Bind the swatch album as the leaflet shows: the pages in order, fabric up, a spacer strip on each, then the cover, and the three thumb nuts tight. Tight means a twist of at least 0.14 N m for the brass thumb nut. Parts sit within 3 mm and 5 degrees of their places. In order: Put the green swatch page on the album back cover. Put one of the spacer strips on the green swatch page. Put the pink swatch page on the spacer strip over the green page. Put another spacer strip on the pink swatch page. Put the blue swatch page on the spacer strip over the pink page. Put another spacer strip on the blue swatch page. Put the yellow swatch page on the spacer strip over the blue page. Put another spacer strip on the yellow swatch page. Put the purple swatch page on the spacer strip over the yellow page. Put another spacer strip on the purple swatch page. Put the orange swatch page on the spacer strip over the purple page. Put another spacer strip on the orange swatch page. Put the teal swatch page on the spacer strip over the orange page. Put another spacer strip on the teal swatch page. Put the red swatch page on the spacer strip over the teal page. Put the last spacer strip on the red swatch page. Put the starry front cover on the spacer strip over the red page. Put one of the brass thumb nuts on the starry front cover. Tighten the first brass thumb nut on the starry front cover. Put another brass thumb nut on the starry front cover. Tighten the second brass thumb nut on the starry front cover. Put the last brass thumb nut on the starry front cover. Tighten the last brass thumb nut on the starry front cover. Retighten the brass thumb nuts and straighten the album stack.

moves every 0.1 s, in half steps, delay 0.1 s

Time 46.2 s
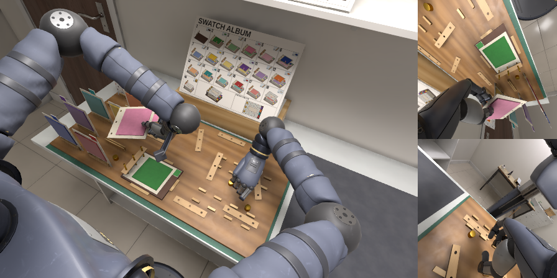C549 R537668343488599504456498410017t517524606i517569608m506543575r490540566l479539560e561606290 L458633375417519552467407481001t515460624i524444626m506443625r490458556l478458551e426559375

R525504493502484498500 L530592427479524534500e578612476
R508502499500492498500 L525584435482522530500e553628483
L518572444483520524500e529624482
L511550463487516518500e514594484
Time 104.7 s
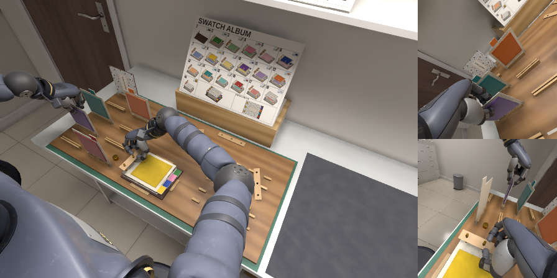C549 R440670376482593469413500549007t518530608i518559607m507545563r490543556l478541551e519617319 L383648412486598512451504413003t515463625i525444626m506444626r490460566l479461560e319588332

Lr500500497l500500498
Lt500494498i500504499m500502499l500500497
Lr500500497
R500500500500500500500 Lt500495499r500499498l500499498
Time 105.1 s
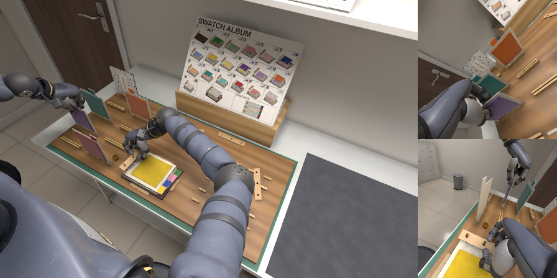C549 R440670376482593469413500549008t517530608i518559607m507546563r490543556l478541551e519617319 L383648412486598512451504413003t515462624i524444626m506444625r490460563l479461557e319588332

Li499503499m500503499r500499498
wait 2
Rt500505498i501494498 Lt501491497i499505498m499504498
Rt500501499i500498500 Lt502484494i498508497m499507497r500500499l501500499
Rt500499500i500501500 Lt502481493i498510496m499509496r500500497l501499498
Rt500497499i500502499
Rt500496501i500503500 Lr500499497l500499498
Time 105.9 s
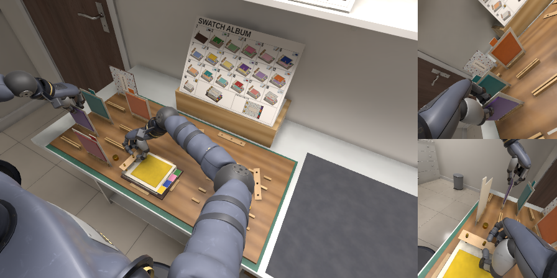C549 R440670376482593469413500549009t517529608i518560608m507546563r490543556l478541551e519617319 L383648412486598512451504413001t515461624i524445625m506445625r490459560l479460555e319588332

Rt500495500i499506500m500500501r500499501l500500501 Ll500500498
Rt500497499i499508500m500499505r500498503 Lr500499498l500500498
Ri499506500m500499506r501497505l501498505
Rm500500506r500498507l501499503
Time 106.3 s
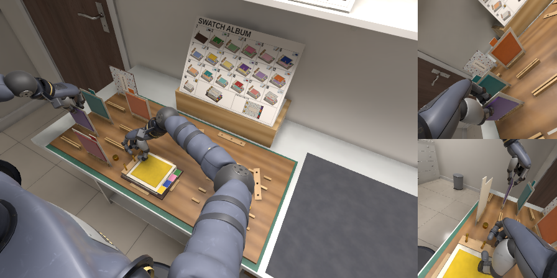C549 R440670376482593469413500549017t517524608i517567607m507545564r490542557l478541552e519617319 L383648412486598512451504413001t515461624i524445625m506445625r490458557l479459552e319588332

Rm500500506r500500506
Rm500499505r500500506l501498503
Rr500500507l501498503
R498500498m500499502
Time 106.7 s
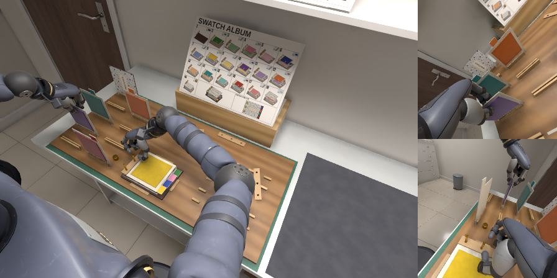C549 R440669376482593469413500549018t517524607i517569607m507544572r490540562l478540556e519617319 L383648412486598512451504413001t515461624i524445625m506445625r490458557l478459551e319588332

R498486498r500500506l500500501
R502474498r500501505l500501501 L500494500
R514466502500504500500r500500501 L500476498
R534466503502506498500r500500498 L504462497500502502500
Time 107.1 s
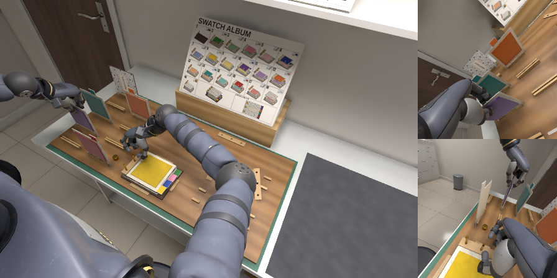C549 R440666376482593469413500549017t517524607i517569607m507543574r490540569l479538559e520616319 L383648412486598512451504413001t515461624i524445625m506445625r490458557l478459551e319588332

R568466503504512497500l500500501 L511462491497506510500
R598470503505518495500r500500498 L526466487496512518500
R617484503505520493500r500500498e581476464 L549462480492522529500
R621500502503520490500e576478460 L568458471491528539500
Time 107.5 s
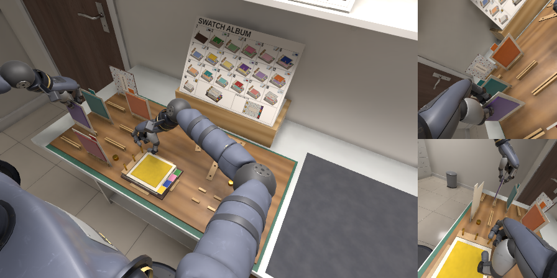C549 R453659377482595474418500557017t517524607i517569607m507543574r490540568l479539560e532612316 L385640411481597511447499415001t515461624i524445625m506445625r490458557l478459551e320587334

R621512500501516490500e564488456 L581460466490528545500
R619518498501512492500e554498455 L587468467492528545500
R620522496501512494500e551502450 L591474466492530545500
R620524496503512494500e547502450 L594480464490530545500
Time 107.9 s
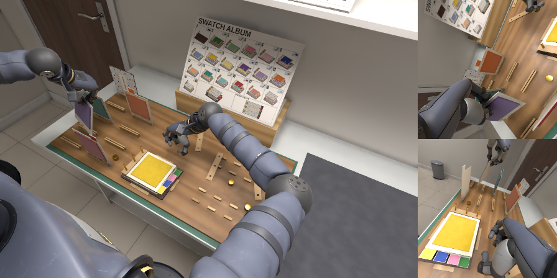C549 R479661377485596478426504567017t517524607i517569607m507543574r490540566l479539560e547609306 L400632404454588512435475429001t515461624i524445625m506445625r490458557l478459551e332580354

R622520496503510496500e540500455 L593484466490528545500
R620516496503508496500 L593492466492528547500
R617512498504510497500 L596502464492528547500e654464569
R613510499504510497500 L596512464490528545500e659474551
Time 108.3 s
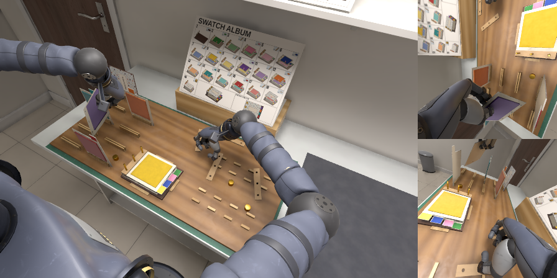C549 R506666377487597481431505572017t517524607i517569607m507543574r490540566l479539560e556609296 L420628398430568519434447446001t515461624i524445625m506445625r490458557l478459551e358571375

R603510498504508497500 L592520460490528543500e663480532
R585510497502508498500 L589530455490528543500e664480514
R559508500502506498500 L583540451488530543500e664478496
R532504500502504498500 L578550444486530543500e658496483
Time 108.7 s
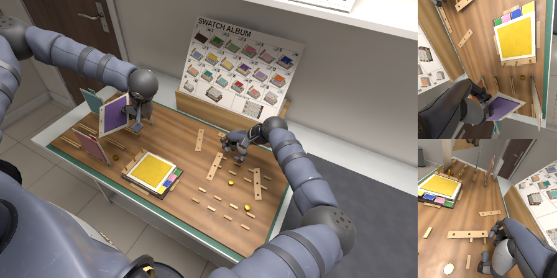C549 R530668377487598485437504578017t517524607i517569607m507543574r490540566l479539560e561609289 L442632388415540533449421466001t515461624i524445625m506445625r490458557l478459551e403565382

R514500500 L571558435486530543500e647530475
L566564426484530542500e638558466
L561570419483530540500e625568456
L552570416481528538500e605576452
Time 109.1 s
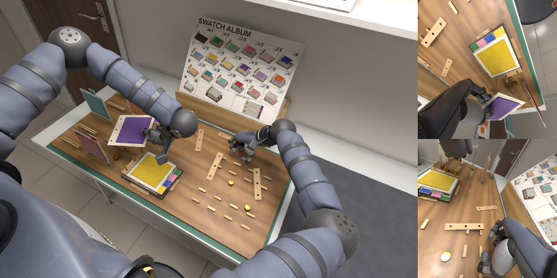C549 R533668377487598486438503578017t517524607i517569607m507543574r490540566l479539560e561609289 L457644375415517549473405486001t515461624i524445625m506445625r490458557l478459551e434575375

R498500500e500498500 L535562418481526534500e572596457
L522548428484522526500e545600466
L513532451490516517500e528568473
L507518475494508511500e517534482
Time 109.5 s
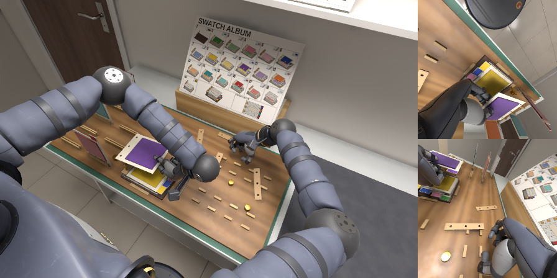C549 R533668377488598486438503578017t517524607i517569607m507543574r490540566l479539560e561609289 L465655360421505561493400500001t515461624i524445625m506445625r490458557l478459551e444591369

L503510490e507518491
L503508496
L500508500
L500506500
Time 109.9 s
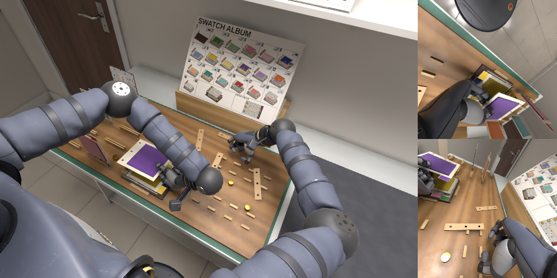C549 R533668377488598486438503578017t517524607i517569607m507543574r490540566l479539560e561609289 L466658357423503564498400503001t515461624i524445625m506445625r490458557l478459551e446596366

L500504500
hold
L500502500
hold
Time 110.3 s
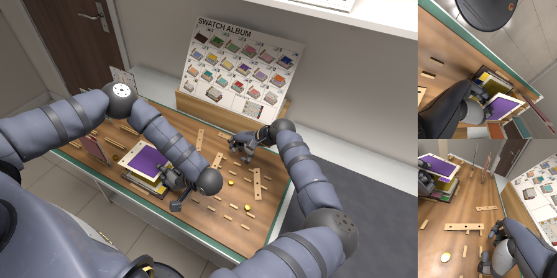C549 R532668377488598486438503578017t517524607i517569607m507543574r490540566l479539560e561609289 L466659357423503564498400503001t515461624i524445625m506445625r490458557l478459551e447597366

hold
L498506500503502496500e494510503
L496512499503502494500e489516505
L496512501e492514503
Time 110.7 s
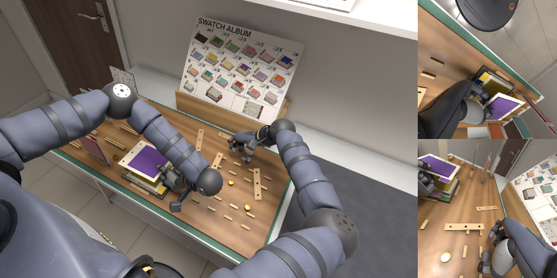C549 R532668377488598486438503578017t517524607i517569607m507543574r490540566l479539560e561609289 L466660357424504564497400502001t515461624i524445625m506445625r490458557l478459551e446598366

L500508502500500498500e496508501
L500506500
L500506498
L500506498
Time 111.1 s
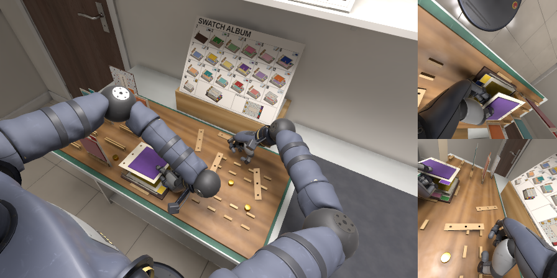C549 R532669377488598486438504578017t517524607i517569607m507543574r490540566l479539560e561609289 L466662357424505565495400501001t515461624i524445625m506445625r490458557l478459551e445600367

L500508500
L500508500
L500506498
hold
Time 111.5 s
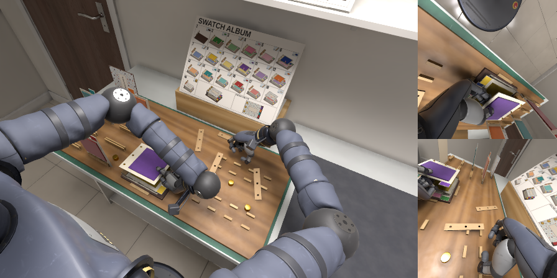C549 R532668377488598486438503578017t517524607i517569607m507543574r490540566l479539560e561609289 L466664357424505565495400501001t515461624i524445625m506445625r490458557l478459551e445601366

hold
hold
L500502498500500498500e494510501
L500506498499500496500e492512503
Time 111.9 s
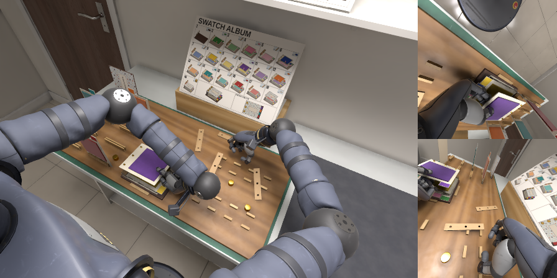C549 R532668377488598486438504578017t517524607i517569607m507543574r490540566l479539560e561609289 L466664357424505565495400501001t515461624i524445625m506445625r490458557l478459551e445601366

L500504498495500493500e485510508
L500500498493500489500
L498498500492500485500
L498496502492500485500t502483493i497510496m500510495r499499499l500499499e479482519
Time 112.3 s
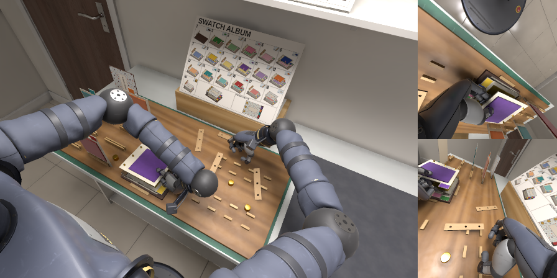C549 R532668377488598486438503578017t517524607i517569607m507543574r490540566l479539560e561609289 L466665357424512564488401505001t515461624i524445625m506444625r490458557l478459551e442603368

L498498502492500487500e486476516
L498498502493500489500
hold
L498498500
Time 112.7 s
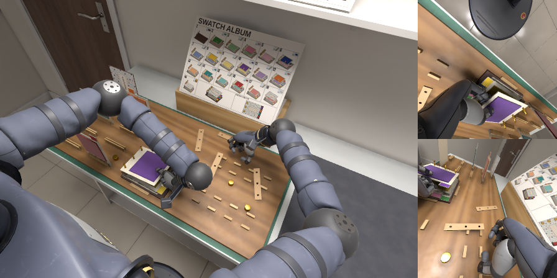C549 R532668377488598486438503578017t517524607i517569607m507543574r490540566l479539560e561609289 L465665357426523564479403510001t515461624i524445625m507445625r489457556l478458551e438599371

hold
L500500500
Rt499496499i499504500 Lt501487495i499507497m498507496e504494499
Rt498492500i499509500 L500498500t500496499i500502499m499503499
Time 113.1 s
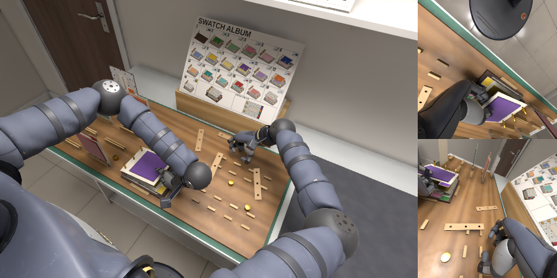C549 R532668377488598486438503578018t517524607i517570607m507543574r490540566l479539560e561609289 L465665357426523564479403510001t515461624i524445625m507445625r489457556l478458551e438599371

Lt500501500i500499500m500499500e508480499
L502496498t500502500i500498500m501498500
L509494495t500503500i500497500m501497500
L520494487t500504500i500496500m501496500
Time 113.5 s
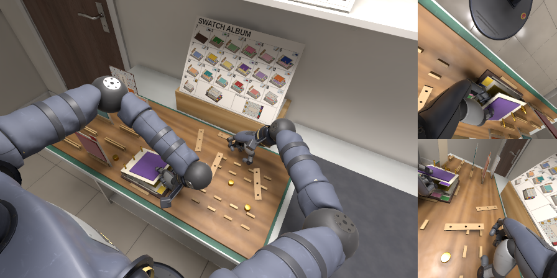C549 R532668377488598486438504578030t516516607i516578607m507543574r490540566l479539560e561609289 L466664357426523564479403510006t515463624i524443625m507442625r489457556l478458551e440596371

L533494480t500510500i500490500m500490500r500502504l500502504e519522482
L553494469m499492500r500501504l500501503e526546469
L568490463r500502507l501502506e536552456
L561482466r500500504l501500503
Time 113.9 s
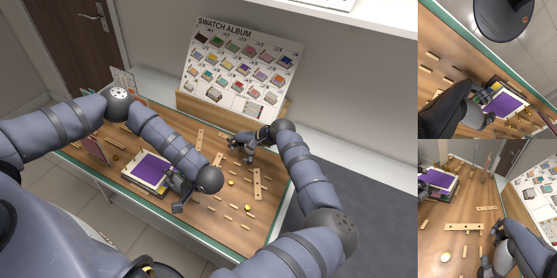C549 R532668377488598486438504578030t515516607i516578607m507543574r490540566l479539560e561609289 L475663352426523563479403510024t515472624i524434625m507433625r490458559l478459554e444601367

L542474475r500500503l500500503
L520468489503500496500r500500502l500500502e519472492
L503464504503496492500r500500502e503462510
L488462533504486484500e471466534
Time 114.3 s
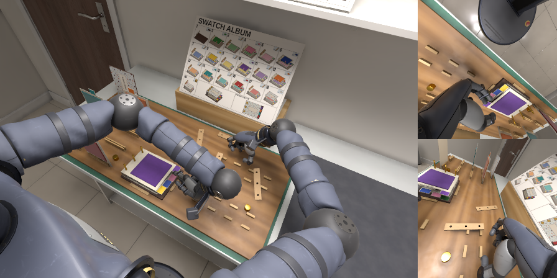C549 R533669377488598486438503578030t515516607i516578607m507543574r490540566l479539560e561609289 L483657348426523563477403509026t515473624i524433625m507433626r490459564l478460558e451602361

L476460561505476474500r500500502l501500501e444460555
R494500503502494498500 L465456584508470467500e425430567
R483500508507488495500 L457452595511468463500r500501501e413408565
R460504525513476492500 L456446599511466463500l500501501e400424557
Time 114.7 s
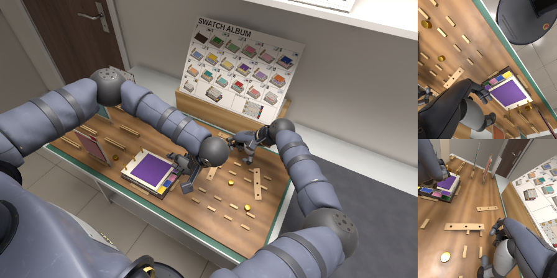C549 R532669378489598487436503577030t515516607i516578607m507543574r490540566l479539560e561609289 L477648361422536551457410498026t515473624i524433625m507433626r490459566l479460559e440591371

R436512542519468490500 L461446598511464463500e395430544
R418514558520462489500 L463448596511464461500e403436531
R413516563520458487500 L463450592511466463500e404456523
R417512566522458485500 L464452588511466463500e403468517
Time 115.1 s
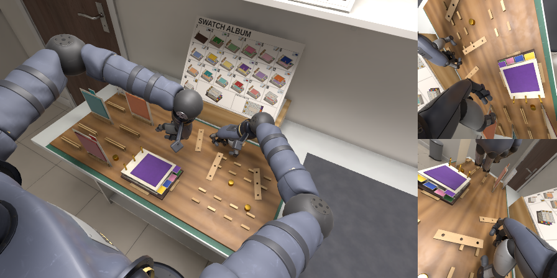C549 R518671388498600498419499558030t515516607i516578607m507543574r490540566l479539560e554612298 L468638381423555534437426477026t515473624i524433625m507433626r490460566l478461560e419575381

R421518560522460485500 L463460584511466463500
R430518553522466489500 L463462580513466463500
R442522545521474493500 L461468578513466463500
R462518529517482496500 L462472574513466463500e417510499
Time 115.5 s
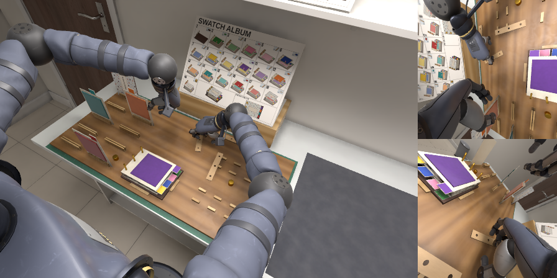C549 R502675401505599515406500533030t515516607i516578607m507543574r490540566l479539560e538613311 L460630399434572521428448453026t515473624i524433625m507433626r490460566l478461560e398571384

R478510515510490497500 L458480569513466463500e420516495
R491508505504496499500 L457488565513466463500
R498510500 L453496564513466463500
L447506562513466463500
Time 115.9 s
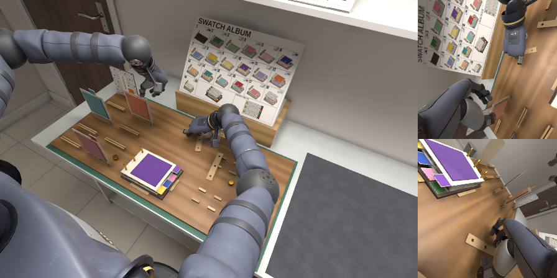C549 R497678404506597522404500527030t515516607i516578607m507543574r490540566l479539560e532615315 L452626414452587514433474431026t515473624i524433625m507433626r490460566l478461560e380573383

L446514559513468463500
L446520553510472467500
L450524544510476471500
L462520529507484479500
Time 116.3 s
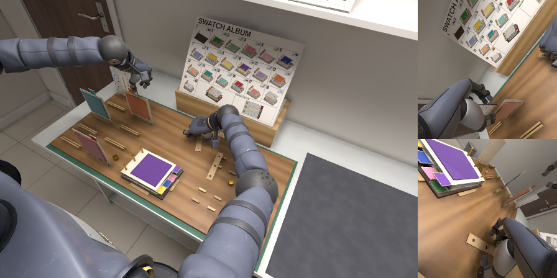C549 R497678404506597522404500527030t515516607i516578607m507543574r490540566l479539560e531615314 L440630426473595513447496416026t515473624i524433625m507433626r490460566l478461560e364579378

L476516515506490489500
L489508507
hold
L500500500500500500500
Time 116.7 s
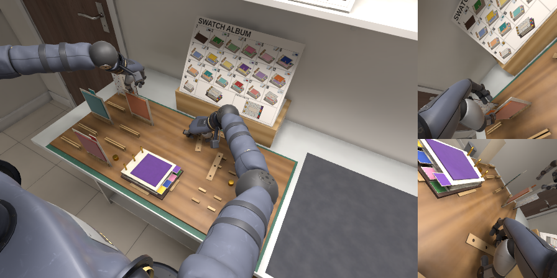C549 R497678404506597522404500527030t515516607i516578607m507543574r490540566l479539560e531615314 L436633429480597514452503412026t515473624i524433625m507433626r490460566l478461560e357582375

hold
R500502500t501503499i501496500
R500510500t501505499i500495500
R500520502t501505500i500495500
R500520502t500504500i500495500
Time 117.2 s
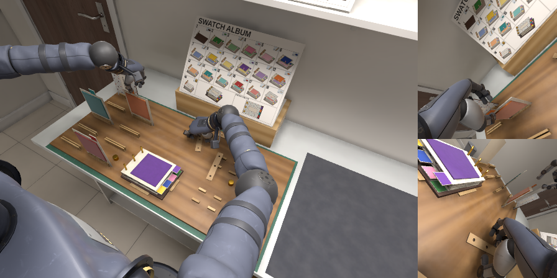C549 R497679404506597521404500527026t516519606i516575608m507543574r490540566l479539560e531616315 L436633429480597514452503412026t515473624i524433625m507433626r490460566l478461560e357582375

R500516502i501495500
R498510502i501495500
Rt501501500i501495500
Rt501503500i500495500
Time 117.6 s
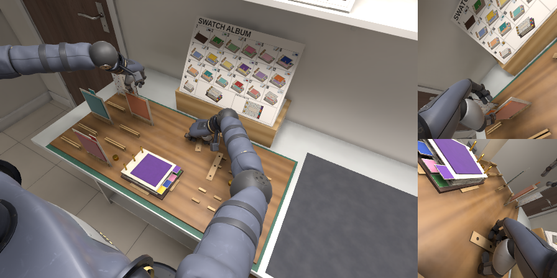C549 R497683405506597522404500527019t516523606i517569607m507543574r490540566l479539560e528617315 L436633429480597514452503412026t515473624i524433625m507433626r490460566l478461560e357582375

Rt501504500i500495500
Rt500504500i500495500
Rt500504500i500495500
Rt500503500i500495500
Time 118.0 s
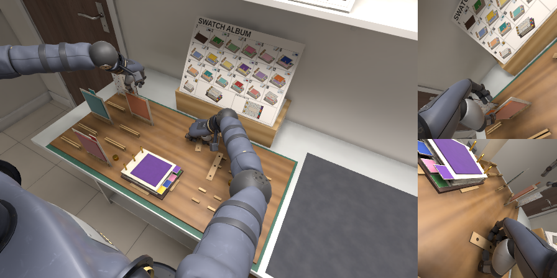C549 R497683405506597522404500527012t517526606i518564607m507543574r490540566l479539560e528617315 L436633429480597514452503412026t515473624i524433625m507433626r490460566l478461560e357582375

Rt501503500i501495500
Rt500500499i500498499
Rt501503498i501496498m500500498r500500498l500500498
Rt500506497i501494496m500500497r500500497l501500497
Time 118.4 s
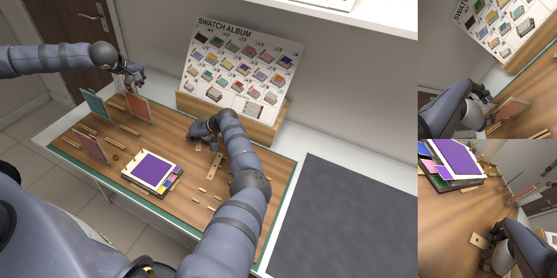C549 R497682405506597522404500527009t517528606i518562608m507543574r490540566l479539560e528617315 L436633429480597514452503412026t515473624i524433625m507433626r490460566l478461560e357582375

R500502498500502500500m500500497
R500500500m500500497r500500497l501501497
R498496500t500504498m500500497r500500497
R496488499m500500497l500500498
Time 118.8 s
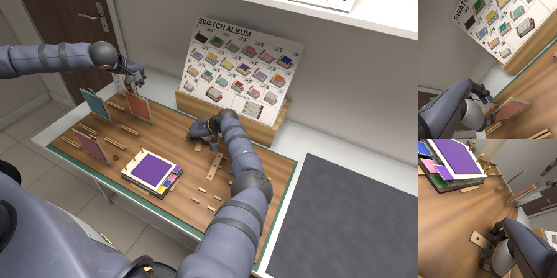C549 R497682405506597521404500528008t518530606i518563608m507543571r490540563l479539557e529617315 L436633429480597514452503412026t515473624i524433625m507433626r490460566l478461560e357582375

R494480497i502492496m500500497r500500497l500500498
R477472489498504500500t499502498i501494497m500500497l500500498
R453468476496506499500t499500499i501496498m500500497r500500497l500501498e530486488
R428462464496508501500m500501498r499501499e532482488
